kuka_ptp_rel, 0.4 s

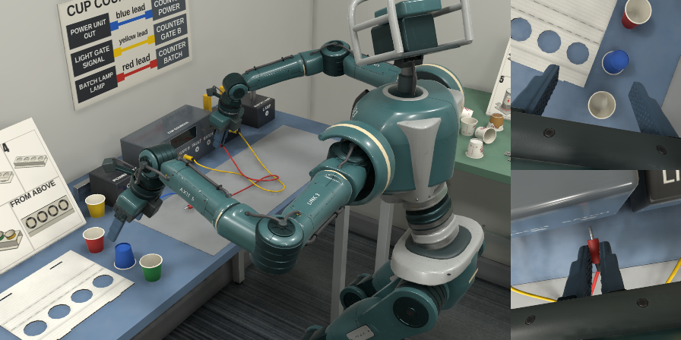R joints 98 10 -108 65 88 -67 56, 621 -44 49, 33 1 -94, 2 -100 0, 11. L joints 102 99 -88 107 84 -75 17, 416 535 153, 49 8 -87, 16 -99 0, 80. Torso joints 313. Base. Camera -502 1324 940, 51 -71 -49, -82 -58 -2

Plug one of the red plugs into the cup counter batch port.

R: PTP_REL {A1 0.98, A2 -0.40, A3 -1.37, A4 -0.50, A5 1.84, A6 0.69, A7 -0.58}
R: GRIP(0.0)
L: PTP_REL {A1 0.19, A2 -0.13, A3 0.33, A4 -0.16, A5 0.15, A6 -0.49, A7 -0.09}
SET_torso({t1 -2.9})
